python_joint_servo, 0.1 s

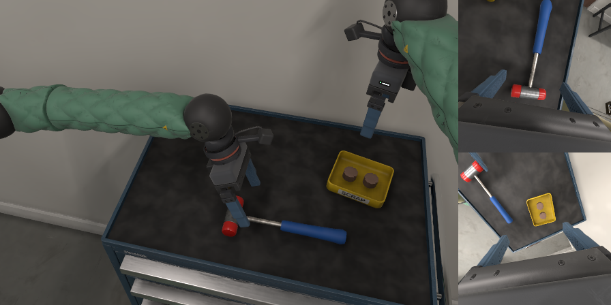R joints 103 58 -87 93 -83 105 134, 805 -437 255, -1 -1 -100, 99 -14 -1, 110. L joints 77 14 -76 103 -92 76 7, 644 -247 77, -12 -46 -88, -97 -14 20, 110. Torso joints 684. Camera 177 -386 817, 59 23 -77, 36 -93 0
right.servo_j([1.799, 1.014, -1.513, 1.617, -1.444, 1.824, 2.334])
right.gripper.move(0.110)
left.servo_j([1.343, 0.242, -1.331, 1.805, -1.612, 1.326, 0.129])
left.gripper.move(0.110)
torso.move(0.684)

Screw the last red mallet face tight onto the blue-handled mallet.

left.servo_j([1.346, 0.245, -1.327, 1.807, -1.608, 1.329, 0.129])
